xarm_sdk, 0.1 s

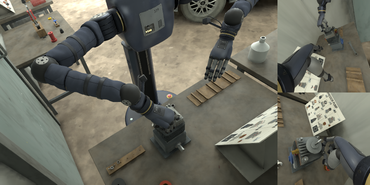R 524 -234 203, 0 1 -100, 71 71 0, 0, tips 9 37 106, 27 55 108, 6 45 70, -10 41 62, -22 41 56. L 440 75 248, 3 -19 -98, -47 87 -18, 96, tips 15 14 122, 21 -109 123, 4 -109 124, -13 -109 121, -28 -107 100. Base. Camera 896 -456 894, -63 25 -74, 52 84 -16
right.set_servo_cartesian([523.8, -234.1, 203.3, 179.9, -0.3, 135.0])
right.set_gripper_position(0)
right.move_thumb(8.6, 36.7, 105.8)
right.move_index(26.8, 55.3, 108.0)
right.move_middle(6.4, 44.5, 70.0)
right.move_ring(-9.8, 41.4, 62.4)
right.move_little(-21.7, 40.8, 56.0)
left.set_servo_cartesian([439.9, 75.4, 247.6, -169.6, -3.2, -152.3])
left.set_gripper_position(850)
left.move_thumb(15.3, 14.4, 121.7)
left.move_index(21.3, -108.5, 123.1)
left.move_middle(3.7, -108.9, 123.9)
left.move_ring(-12.8, -109.4, 120.8)
left.move_little(-27.9, -106.8, 100.0)
base.move(0.0, 0.0, 0.0)

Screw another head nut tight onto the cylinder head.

right.set_servo_cartesian([523.9, -234.3, 203.2, 179.9, -0.3, 135.0])
right.move_thumb(13.3, 41.9, 104.6)
right.move_index(23.4, 49.9, 106.2)
right.move_middle(6.4, 44.4, 70.1)
right.move_ring(-9.9, 41.4, 61.9)
right.move_little(-21.4, 40.8, 55.6)
left.move_thumb(15.4, 14.5, 121.7)
left.move_index(21.4, -108.5, 123.2)
left.move_ring(-12.8, -109.6, 120.7)
left.move_little(-28.1, -107.2, 99.4)
